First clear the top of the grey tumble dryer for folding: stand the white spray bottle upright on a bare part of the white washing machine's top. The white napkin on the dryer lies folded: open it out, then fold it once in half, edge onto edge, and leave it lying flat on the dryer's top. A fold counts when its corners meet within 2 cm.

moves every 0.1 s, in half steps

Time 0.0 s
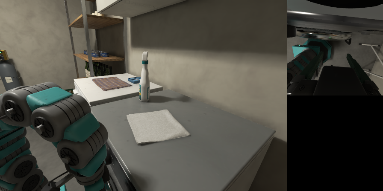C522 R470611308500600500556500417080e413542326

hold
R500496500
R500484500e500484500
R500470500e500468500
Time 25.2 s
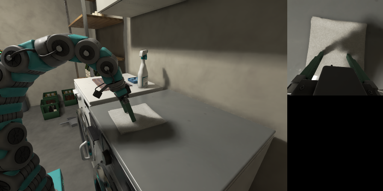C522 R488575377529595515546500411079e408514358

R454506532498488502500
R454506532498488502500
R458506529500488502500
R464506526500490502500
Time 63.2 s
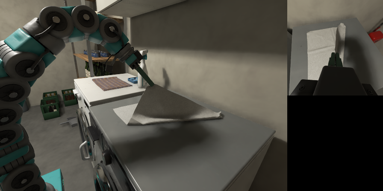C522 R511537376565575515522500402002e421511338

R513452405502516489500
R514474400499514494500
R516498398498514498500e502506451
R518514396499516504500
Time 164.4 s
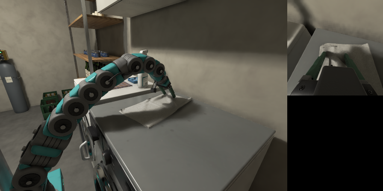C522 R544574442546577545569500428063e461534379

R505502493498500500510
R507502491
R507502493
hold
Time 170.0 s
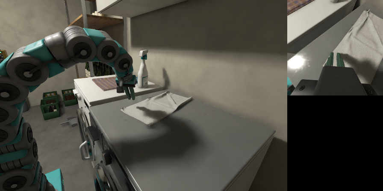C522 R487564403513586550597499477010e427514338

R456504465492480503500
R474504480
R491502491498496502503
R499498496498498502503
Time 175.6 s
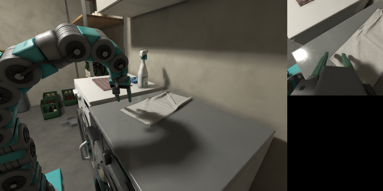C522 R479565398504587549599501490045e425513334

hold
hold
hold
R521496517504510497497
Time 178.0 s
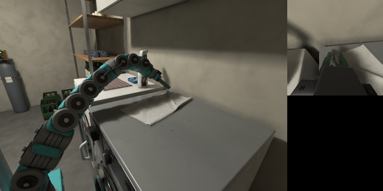C522 R544566458574562527534500406026e450538397

R507500505
R502494498502500498500
hold
hold
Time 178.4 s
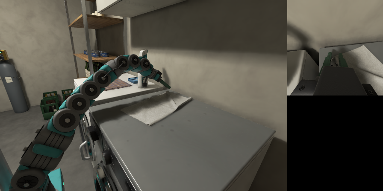C522 R545566459575561527534500406023e450539398

hold
hold
hold
R499502496499494504500
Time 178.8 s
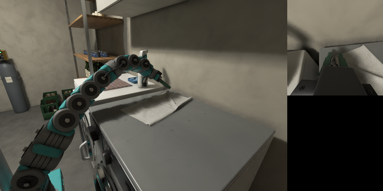C522 R545566459575561527534500406023e450539398

R499506494497486507500
R501508492495482509500
R499510492496480511500
R501514492496482511500
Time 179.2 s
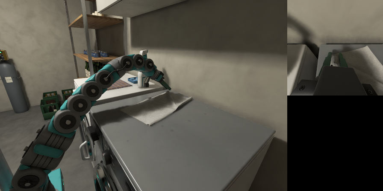C522 R545568458567566534546500411023e454538394

R499514494497486507500
R500518498
R500520498500498502500
R499514496
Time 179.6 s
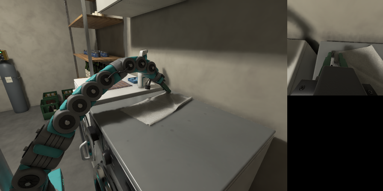C522 R545573457562569537551500414023e456538393

hold
hold
hold
R500498498500500500491
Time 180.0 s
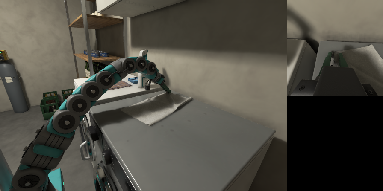C522 R545573457562569537551500414023e456538393

hold
hold
R499498496
hold
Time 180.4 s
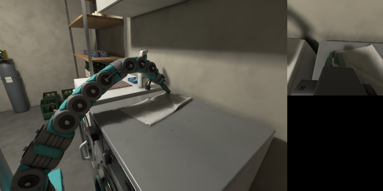C522 R545573457562569537551500414014e456538393

hold
R500498498500500500493
hold
hold
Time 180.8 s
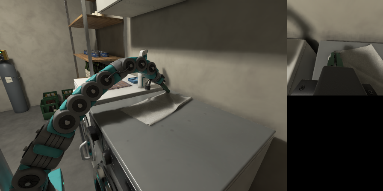C522 R545573457562569537551500414005e456538393

R500498498500500500504
R500496498500500500495
hold
hold
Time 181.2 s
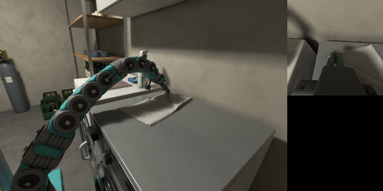C522 R545573457562569537551500414008e456538393

hold
hold
hold
hold
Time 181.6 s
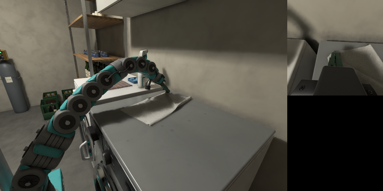C522 R545573457562569537551500414002e456538393

hold
R500482498502502498500
R500468498502504498500
R500470498501506496500
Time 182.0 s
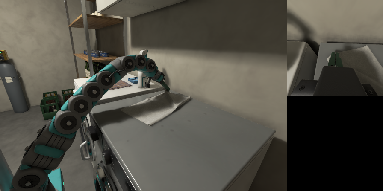C522 R545569457563568536549500413002e456538393

R502480500503508495500
R500484500503510495500
R500484500503510493500
R498484500503508493500
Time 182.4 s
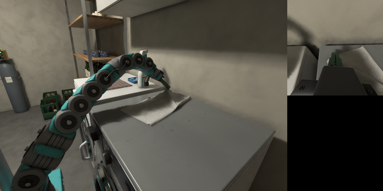C522 R545566458568566533544500410002e454538395

R500486498503508495500
R500490498
hold
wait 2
R500498498500498500500
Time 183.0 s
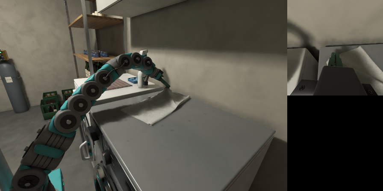C522 R545564458570564531541500409002e453538395

R500500500500494500500
R498500500500490500500
R496500501500490500500
R496500499498492502500
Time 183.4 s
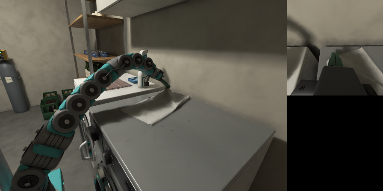C522 R545565458568564535546500411002e453537394

R498502500498492502500
R500502500500492502500
R500500498500490500500
R498500498500490500500
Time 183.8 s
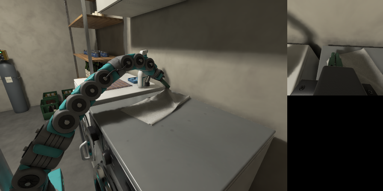C522 R544566459565565539552500415002e454537392

R498500498500492502500
R498500500498492502500
R500502500498492500500
R498502500500490500500
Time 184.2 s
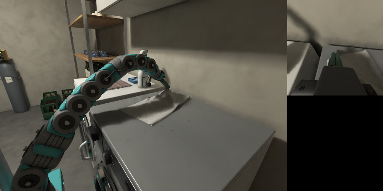C522 R544566459562566542557499418002e456536391

R498502498500490502500
R498500498500492502500
R500500500500492500500
R498500500500490500500
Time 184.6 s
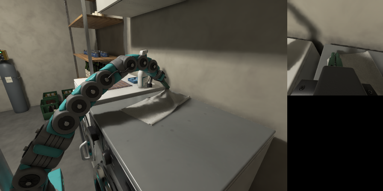C522 R544567459559566547563500422002e457536389

R498500500500490502500
R498500498500492502500
R500500498500492500500
R500500498
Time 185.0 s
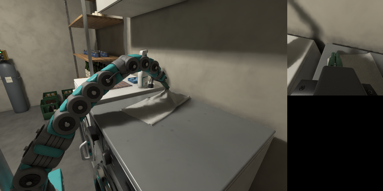C522 R544567460555567550568500426002e459536388

hold
hold
hold
R498502502
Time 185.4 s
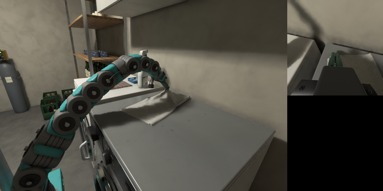C522 R544568460555567551568500427002e459536388

R497508507
R497510509
R497508509500500500500
R497506507
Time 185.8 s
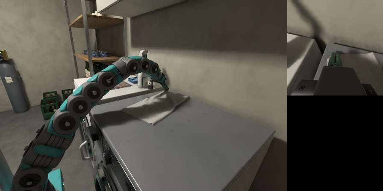C522 R543570462554567550568500427002e459537389

R498506502
R498504500
R498504498
R499504496
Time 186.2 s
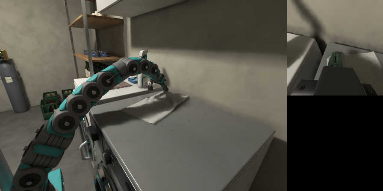C522 R543572463555567551568500427002e458537390

R501504492
R502504489
R500504490
R501502492
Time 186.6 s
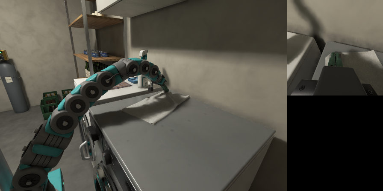C522 R543573461555567551568500427002e458537389

hold
hold
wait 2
R499500496
R499500496503500504500
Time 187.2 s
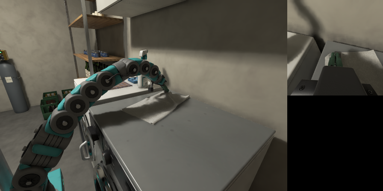C522 R543573461554567550568500427002e458537388

R500500498
R502502498
R500504498
R500504498
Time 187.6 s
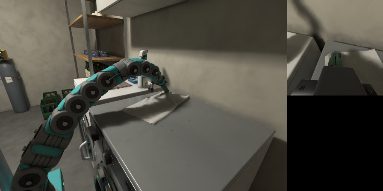C522 R544574461554567551568502427002e458537388

R500506498
R500498498
hold
hold
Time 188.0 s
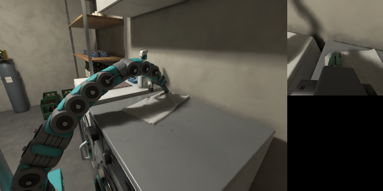C522 R544574461553567551568502427002e458537388

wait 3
R500500498
R500502498500500500511
hold
hold
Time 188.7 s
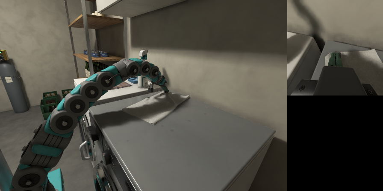C522 R543574461554567551568502427002e458537388

hold
hold
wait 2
R500502498
R498502500
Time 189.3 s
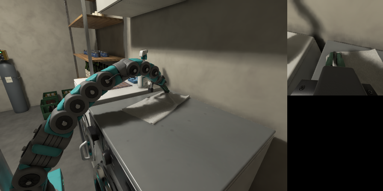C522 R543574461554567551568502427013e458537388

R496502503
R496502503
R496502503
hold
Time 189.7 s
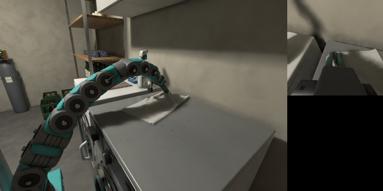C522 R543574462554567551568501427013e457537389

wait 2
R500502500500500502506
R500502500500500502512
R498502502
R497502505500500500518
